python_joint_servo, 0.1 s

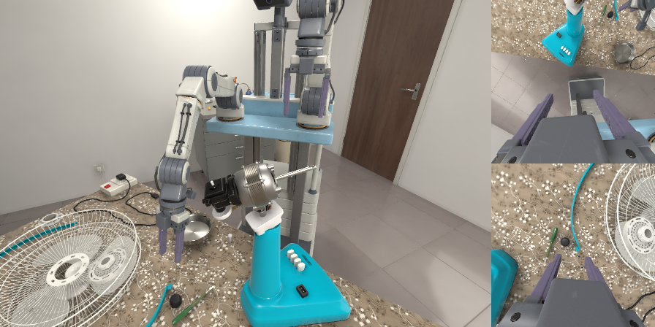R joints -9 66 69 -11 32 26, 879 -118 154, 25 -7 -97, -15 -99 3, 46. L joints -2 -1 108 0 73 2, 598 176 506, 0 0 -100, 0 -100 0, 80. Torso joints 830. Camera 1220 239 666, -83 -31 -46, -34 94 -2
right.servo_j([-0.153, 1.154, 1.206, -0.197, 0.552, 0.457])
right.gripper.move(0.046)
left.servo_j([-0.030, -0.022, 1.888, 0.000, 1.275, 0.030])
left.gripper.move(0.080)
torso.move(0.830)

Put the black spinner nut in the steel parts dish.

right.servo_j([-0.174, 1.332, 1.026, -0.255, 0.493, 0.550])
